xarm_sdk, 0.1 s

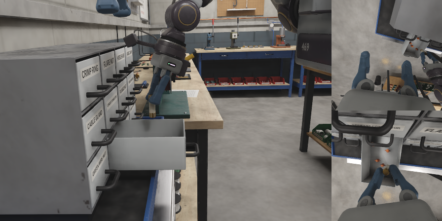R 401 -64 124, 36 13 -92, 35 -94 0, 12. L 426 161 294, 0 0 -100, 0 -100 0, 72. Camera 348 549 261, 4 -96 -26, -100 -4 -3
right.set_servo_cartesian([401.2, -64.4, 124.4, 179.8, -22.4, 20.5])
right.set_gripper_position(144)
left.set_servo_cartesian([426.1, 161.2, 294.1, 179.9, 0.0, 0.0])
left.set_gripper_position(850)

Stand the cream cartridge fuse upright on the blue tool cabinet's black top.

right.set_servo_cartesian([395.4, -134.5, 127.4, 179.9, -22.0, 20.4])
right.set_gripper_position(0)
left.set_servo_cartesian([426.2, 161.1, 294.1, 180.0, 0.0, 0.0])
